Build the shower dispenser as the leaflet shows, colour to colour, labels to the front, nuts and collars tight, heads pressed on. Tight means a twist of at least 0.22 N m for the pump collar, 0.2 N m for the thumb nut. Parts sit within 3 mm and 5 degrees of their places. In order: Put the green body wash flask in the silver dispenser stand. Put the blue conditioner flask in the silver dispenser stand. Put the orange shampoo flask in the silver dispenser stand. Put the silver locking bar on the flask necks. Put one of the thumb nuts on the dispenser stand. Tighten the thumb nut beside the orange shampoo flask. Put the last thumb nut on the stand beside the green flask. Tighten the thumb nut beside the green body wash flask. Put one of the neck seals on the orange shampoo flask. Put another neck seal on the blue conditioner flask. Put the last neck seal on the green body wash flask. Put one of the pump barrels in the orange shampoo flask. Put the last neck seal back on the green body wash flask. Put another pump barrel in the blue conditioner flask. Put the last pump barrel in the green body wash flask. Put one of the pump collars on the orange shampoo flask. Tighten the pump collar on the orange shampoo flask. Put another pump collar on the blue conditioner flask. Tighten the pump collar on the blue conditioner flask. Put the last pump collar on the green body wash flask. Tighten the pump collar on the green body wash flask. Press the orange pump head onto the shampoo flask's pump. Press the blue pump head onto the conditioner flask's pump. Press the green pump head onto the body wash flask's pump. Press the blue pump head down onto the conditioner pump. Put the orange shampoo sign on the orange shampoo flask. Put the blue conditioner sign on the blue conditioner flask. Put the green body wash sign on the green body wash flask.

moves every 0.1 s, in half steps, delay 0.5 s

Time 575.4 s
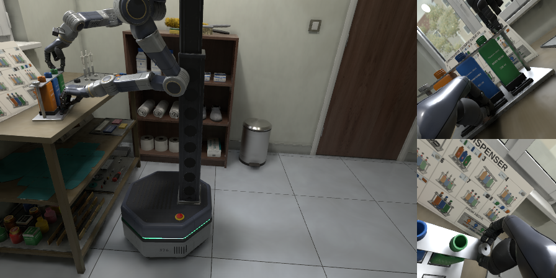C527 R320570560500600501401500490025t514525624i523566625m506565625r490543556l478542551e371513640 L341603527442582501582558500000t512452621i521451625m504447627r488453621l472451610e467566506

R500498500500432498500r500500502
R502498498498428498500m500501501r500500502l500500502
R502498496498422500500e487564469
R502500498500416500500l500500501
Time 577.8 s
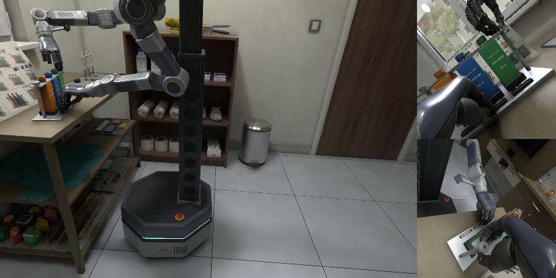C527 R320570560500600501552501415020t514529625i525563626m507563626r490540566l478539559e363517626 L341603527442582501582558500000t512452621i521451625m504447627r488453621l472451610e467566506

R502498498500574500500t504527489i498487495m499488494r499500497l501501498e507476513
R502498498498572500500t504525490i497488496m500489495r499500497l501501498
R500498498500572500500t504522492i498490497m500490496l500501498
R500498496500578500500r500501497l500500498
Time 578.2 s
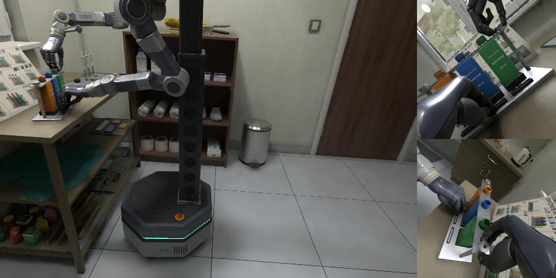C527 R320570560500600501470501405016t514531624i524562625m506561625r491540562l479539556e375514645 L341603527442582500582558500000t512452621i521451625m504447627r488453621l472451610e467566506

R500498496500582502500t503521492m500491496l500501498
R500498496500590502500t503520493e460518448
R498498496500602500500i498491497m500492496r500501499l500501499
R498498498500608500500t503520493r500502499e446520407
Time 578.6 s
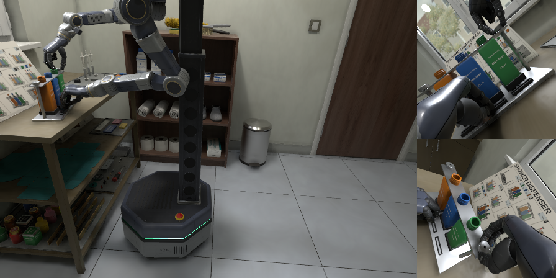C527 R320570560500600500424500435016t514531624i524562625m506561625r490540559l479540554e375510646 L341603527442582500582558500000t512452621i521451625m504447627r488453621l472451610e467566506

R498498498502610500500i498492497
R500498498502582500500e465512419
R500498498502538500500t505522492
Rt506523492i498491497m500490496
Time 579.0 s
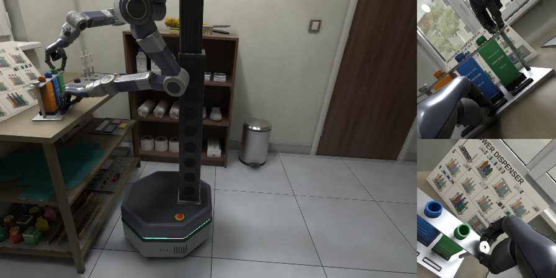C527 R320570560500600500400500494016t514530624i524562625m506561625r490541557l479541551e368515635 L341603527442582500582558500000t512452621i521451625m504447627r488453621l472451610e467566506

R500498500t507524492
R500498500502500500500
R500498498502498500500t503512497i500495498m500495498
R500498498502494500500t499500500i501500500m500501500
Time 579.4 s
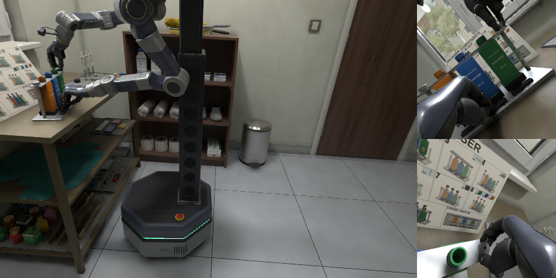C527 R320570560499600500418500557017t512530623i523561625m506561625r490543556l478542551e361517621 L341603527442582501582558500000t512452621i521451625m504447627r488453621l472451610e467566506

R500498498500466498500t499498500i500501500m500502500
R500500498500426498500t499498500i500503500m500503500e527484568
R502502500502402498500t500497500i500504500m500503500
R502500502502396500500t500494500i500508500m500509500r500499502l500499502e549480587
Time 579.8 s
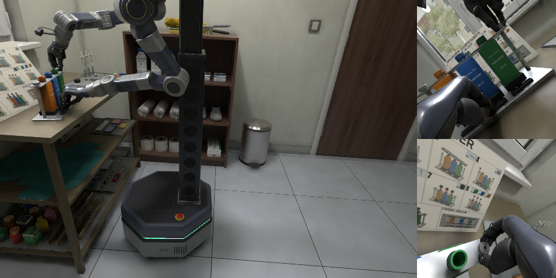C527 R320570560499600500419499558017t514530624i523562625m506561625r490543556l478542551e361517620 L341603527442582500582558500000t512452621i521451625m504447627r488453621l472451610e467566506

R502498502500402500500t502493500i500508500r500499504l500499503
R504500502500410498500t502496500r500497505l501497504e541466560
R504500500500414498500r500499506l501499505
R500498500498422498500e519474524
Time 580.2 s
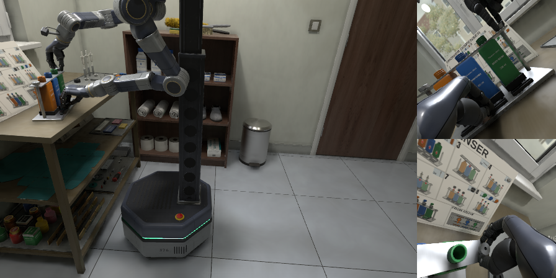C527 R320570560500600500403500524023t513526624i524563625m506564625r490543556l478542551e366515632 L341603527442582501582558500000t512452621i521451625m504447627r488453621l472451610e467566506

R500498500498430498500r500500504l500500503
R500498500498434500500
R500498498498432500500r500500502l500500502
R500498498500428500500e492558479
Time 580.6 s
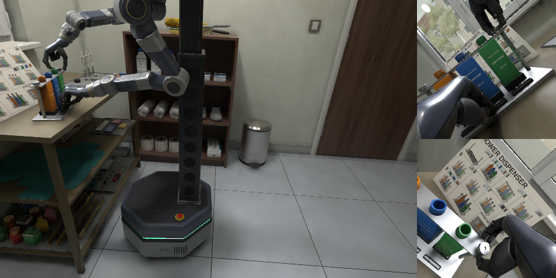C527 R320570560500600501412501453037t514520624i524572625m506572625r490541560l479539555e374508645 L341603527442582500582558500000t512452621i521451625m504447627r488453621l472451610e467566506

R502500498500424500500e484566463
R504502498500412500500
R502500498502400500500
R502500498502396500500
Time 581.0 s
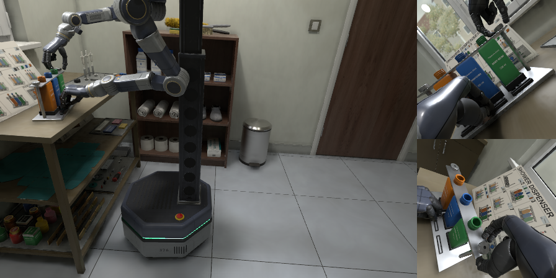C527 R320569560500600501448500415037t514520624i524572625m506573625r490540565l479539558e376511646 L341603527442582500582558500000t512452621i521451625m504447627r488453621l472451610e467566506

R502498498500406500500e447480417
R504498496500444500500i500501501
R502498498502480500500m501503501
hold
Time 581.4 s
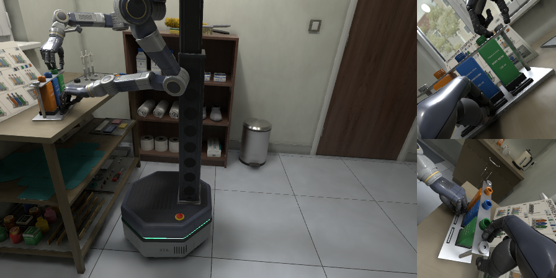C527 R320570560500600500508500400037t514520624i524572625m506573625r490541566l479539559e369520635 L341603527442582500582558500000t512452621i521451625m504447627r488453621l472451610e467565506

hold
R500500500502504502500t501504500i500494500m500495500
R500500500502506502500t501511501i500487500m500488500
R502500502500510500500t500511501
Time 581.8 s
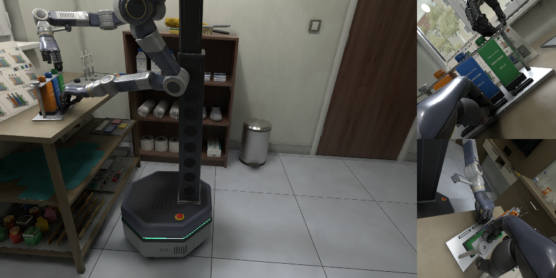C527 R320570560500600499559499419037t514520624i524573625m506571625r490541566l479539559e362517624 L341603527442582501582558500000t512452621i521451625m504447627r488453621l472451610e467565506

R502498500500520500500t500506500m500494499
R500500500500552500500t500501499
R500500500500584502500t501512496i499492497m499494497r500500499l500500499e546516572
R500500500500596502500t503522492i498488495m499490496r500500497l500500497e550504575
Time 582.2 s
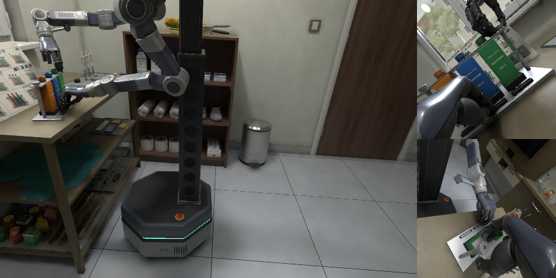C527 R320570560500600500558501418033t515522624i524570626m507571626r490541566l479539559e362517625 L341603527442582500582558500000t512452621i521451625m504447627r488453621l472451610e467565506

R500500500498596502500t503525491i497486495m499489495l501500497
R500500498498590502500r500500497e537486550
R500498498498582500500t504524491i497486495m500489495r500500497l501501498
R500498498500576500500m500490496l500500498
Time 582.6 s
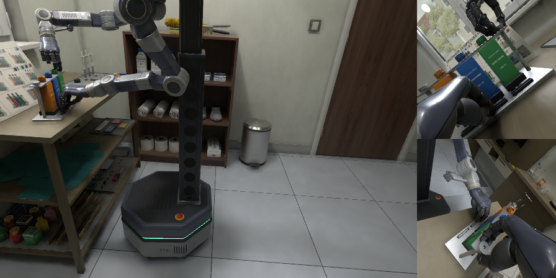C527 R320570560500600501532501405020t515528625i524563626m507563625r490541566l479539559e368520634 L341603527442582501582558500000t512452621i521451625m504447627r488453621l472451610e467565506

R500498498500574500500t504523492r500500497l500500498e503488506
R500500498500574500500t503522493i497488496m499491497r500500497l500500498
R500500498500578500500t503520493m499492497l500501498
R500498498500582500500t503519494i498489497m499493498r499501497l500501498
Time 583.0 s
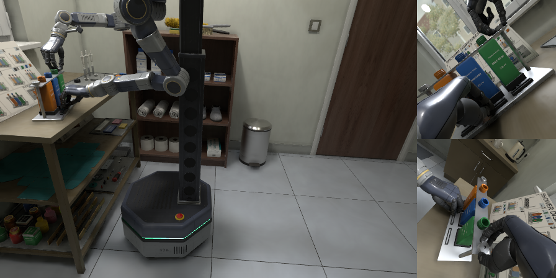C527 R320570560500600501463500407016t514530624i524562625m506561624r490541562l479539556e376517646 L341603527442582500582558500000t512452621i521451625m504447627r488453621l472451610e467566506

R500500498500588502500t503518495i498490497m500494498l500501498e465514455
R500500498502594502500t504517495
R500500500502598500500t504516495i498492497r500501499l500501499e449516421
R500500500500600500500t505515496m500495498
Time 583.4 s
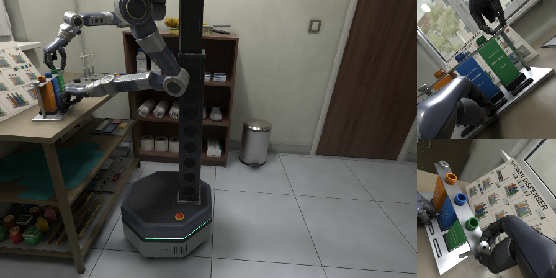C527 R320570560500600500419500441016t515530624i524561625m506561625r491541559l479540554e376516645 L341603527442582500582558500000t512452621i521451625m504447627r488453621l472451610e467566506

R500500500502582500500t506514496i499493498r500502499
R502500500502544500500t508515496e479502452
Rt509516496
hold
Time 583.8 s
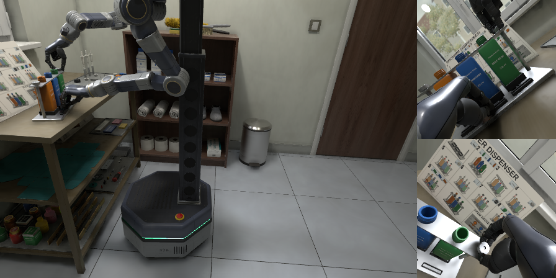C527 R320570560500600500400500504017t513529624i524561626m506561625r490541557l478541552e367519633 L341603527442582500582558500000t512452621i521451625m504447627r488453621l472451610e467566506

R500500500502502498500
Rt511515496
hold
R500500500500498500500t506509499i499497499m500496499
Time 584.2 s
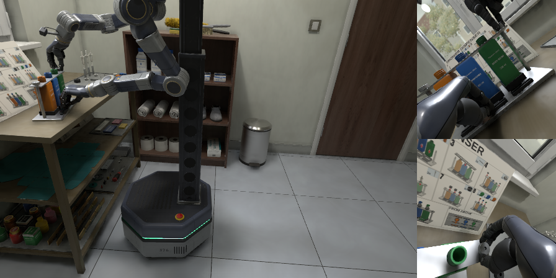C527 R320570560499600500413499548017t511529624i524560625m506562625r490543556l478542551e363521623 L341603527442582501582558500000t512452621i521451625m504447627r488453621l472451610e467566506

R500500500500496500500t500501500i500499500m500499500
R502500500500478498500t499499500i500501500m500501500
R502500500502442498500t500498500i500503500m500503500
R502500502502418500500t501497500i500504500m500504500e536482575
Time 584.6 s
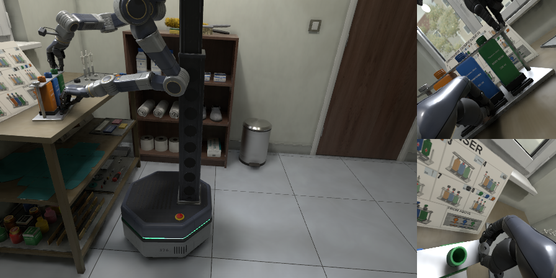C527 R320570560499600500413499549017t511529624i525560625m506562625r490543556l478542551e363521623 L341603527442582500582558500000t512452621i521451625m504447627r488453621l472451610e467566506

R502498502500410500500t501494500i500510500m500507500r500499502l500499501
R502498500500426500500t503492500i500511500m500508500r500498504l501498503
R502498500498462500500t503496500i499508500r500497505l501498506
Rt503499500r500499506
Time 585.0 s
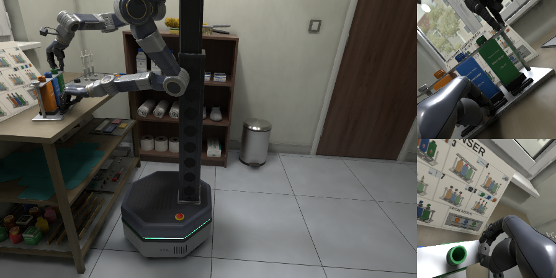C527 R320570560500600500407500536020t510527624i525561626m507563625r490543556l478542551e365520629 L341603527442582501582558500000t512452621i521451625m504447627r488453621l472451610e467566506

hold
Rt501501500r500501503l500500502
R502500498t501510500i500492500m500492500r500499503l500499503
R503498494t501513500i500487500m500487500
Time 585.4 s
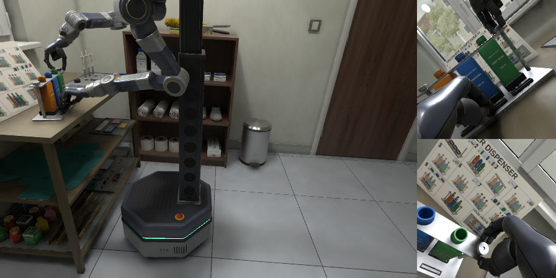C527 R320569560499600501402500480036t512520625i525571626m507571625r490542559l478540553e372518640 L341603527442582500582558500000t512452621i521451625m504447627r488453621l472451610e467566506

R503498494502504500500t500510500i500490500m500491500
R503498494502506500500t501507498i499497499m499498499l500500499
R502498496500512500500t503518494i499496497m499495496r500501498l501501498
R500498498498522502500t504528488i498490495m499489493r500500497l501500497e488498483
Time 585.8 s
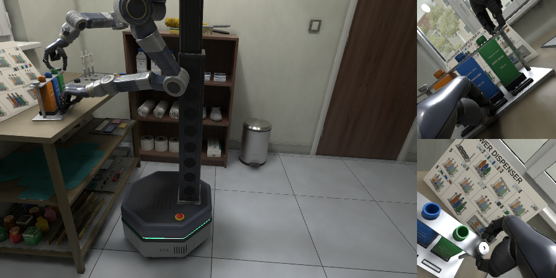C527 R320569560500600500402500478037t514520625i524573626m507573625r490541564l479540558e373518641 L341603527442582500582558500000t512452621i521451625m504447627r488453621l472451610e467566506

R500498498500528502500t505530487i498488495m500487493l501501497
R498496498500530502500t504531487i498487495m500485493r500500497
R498496500500532500500t504529488i498487496m499484493r500500497l501500498
R496496500500532500500t504529488i498488496l500500498
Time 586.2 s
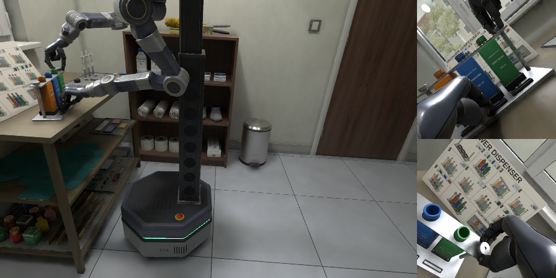C527 R320569560500600501402500482020t514528625i523562625m506564625r490540566l478539559e371518639 L341603527442582500582558500000t512452621i521451625m504447627r488453621l472451610e467566506

R496496502502532500500m499483493r500500497l500500498
R498496504502532502500t507530487i498491496l500500498
R498496504502532502500e485500473
R498496504500532500500t509530487r500501498l500501498
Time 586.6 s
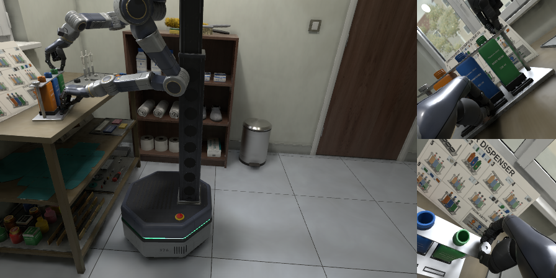C527 R321570559500600500400500502016t514532623i523560624m507564624r490540562l479540556e368519634 L341603527442582500582558500000t512452621i521451625m504447627r488453621l472451610e467566506

R499496506500532500500
R499498506502532502500
R501498506502526502500t511530487i499491497m498481492r500501499l500501499
R501496506500514500500
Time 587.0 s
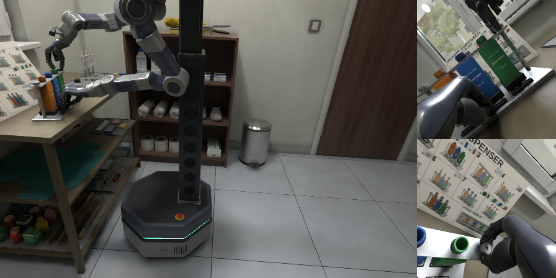C527 R320570559500600500403500525015t510531623i523559624m507565625r490540559l479540553e365520628 L341603527442582501582558500000t512452621i521451625m504447627r488453621l472451610e467566506

R500498504500506500500
Rt512529488m497482492r499501499
hold
R500498504500500500500t507516495i498495498m499490496r500501500
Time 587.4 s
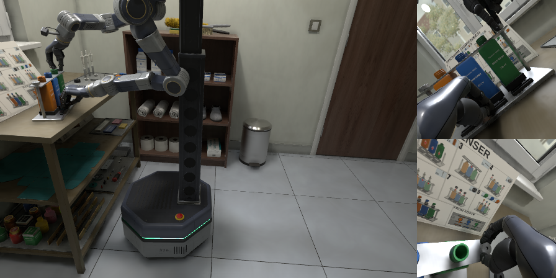C527 R320570559499600500411499545016t509531623i523559624m508565625r490541557l479541552e363522622 L341603527442582501582558500000t512452621i521451625m504447627r488453621l472451610e467566506

R500498504500496500500t500502500i500499500m501499500r501500500e501492508
R503498506502478500500t500499500i500501500m501502500e507486525
R502498504502444500500t500498500i500503500m501503500r500499500
R502500502500418498500t500498499i500504500m501504500e538488576
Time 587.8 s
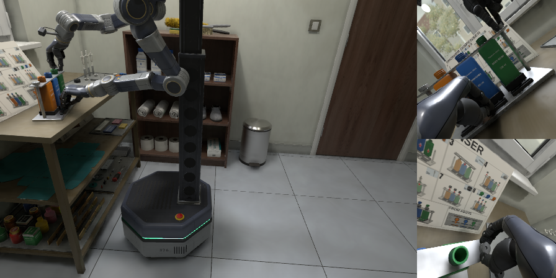C527 R320570559499600500413499549015t511531623i525559624m506564625r490542556l478541551e363522622 L341603527442582501582558500000t512452621i521451625m504447627r488453621l472451610e467566506

R502500502500408498500t500493499i500507500m501507500r500499502l500499501e545482580
R502500502500424502500t502491500i500510501m500506500r500500504l500499504
R502498500498462502500t503494501i499508501m499504500r500499504l500499503
Rt503498501r499499506l501499505
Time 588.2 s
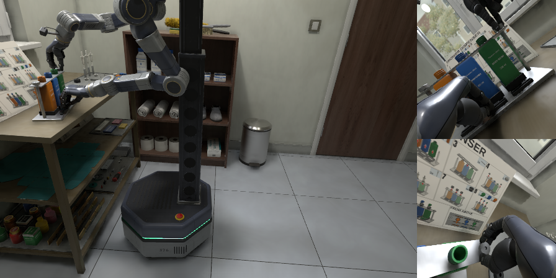C527 R320569560500600501407499536019t511529624i525561624m507565625r491542556l478541551e365520628 L341603527442582501582558500000t512452621i521451625m504447627r488453621l472451610e467566506

R502498496500498500500l500500503
Rr500500504l500500503
Rt501500500r500500502l500500502
R502500500t501508500i500493500m500492500r500500502l501499502
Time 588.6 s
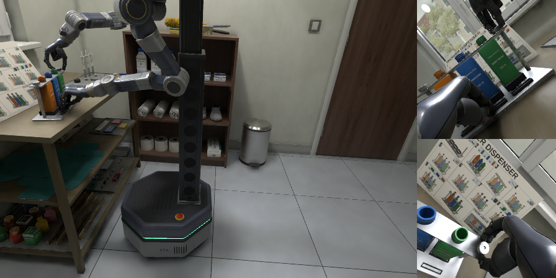C527 R320570560499600501402499480035t512521624i525570625m508572625r491541559l478540554e372518640 L341603527442582500582558500000t512452621i521451625m504447627r488453621l472451610e467566506

R502500498500502500500t501512500i500488500m500488500
R502500498500504500500t500512500i500488500m500488500
R502500498500506500500t500503499i500498499m499498499
R502500498500512500500t502514496i499496498m499496497r500501498l500500499
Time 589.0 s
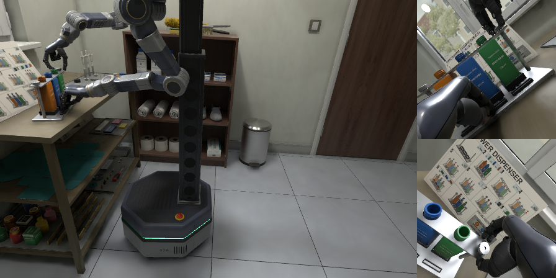C527 R320569560499600501402500478037t514520624i524572625m507573625r490540565l478540558e372518640 L341603527442582500582558500000t512452621i521451625m504447627r488453621l472451610e467566506

R502500498500522500500t503526490i498491496m499490494r500500497l500500497
R500498498500528500500t504531487i498487495m499486493e484500478
R498498500500530500500r500500497
R498498500500530502500t507531487i498486495m499484493r500500497l501501498
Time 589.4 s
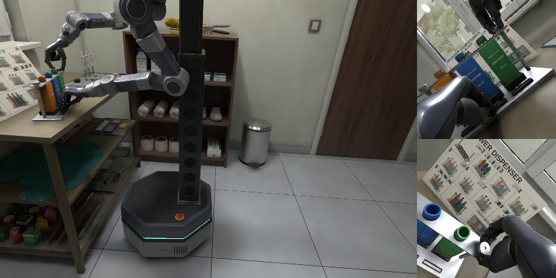C527 R320569560500600500402500481019t515528625i524562626m507563626r490540566l479539559e372518640 L341603527442582500582558500000t512452621i521451625m504447627r488453621l472451610e467566506

R496498500500532502500l501501498
R496498502500532500500r500500497l501501498
R496498502502532500500t510531486i497489496l500500498e483498472
R498498502502532500500
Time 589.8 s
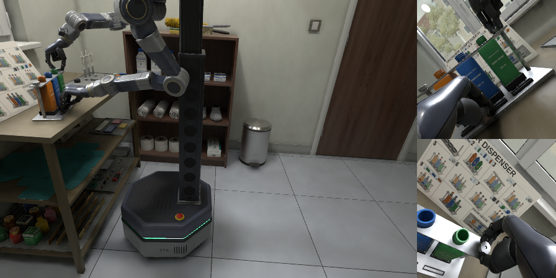C527 R321570560500600500400500499016t512531623i524561624m506564624r490540563l479539556e369519636 L341603527442582500582558500000t512452621i521451625m504447627r488453621l472451610e467566506

R498498504500532502500t508530487r500501497l500500498
R498498504500532502500
R497498506502532500500
R499498506502526500500t509529488r500501499l500501499
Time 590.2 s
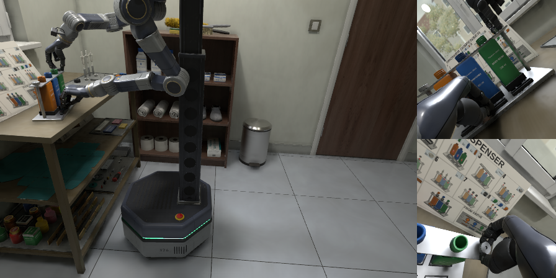C527 R320570559500600500402500522015t513531624i525559624m505563624r490540560l479540554e366520630 L341603527442582501582558500000t512452621i521451625m504447627r488453621l472451610e467566506

R499498506500516500500
Rt511528489i497491497m501484493r499501499
hold
Rt511527489i498492497r499502499l500501500
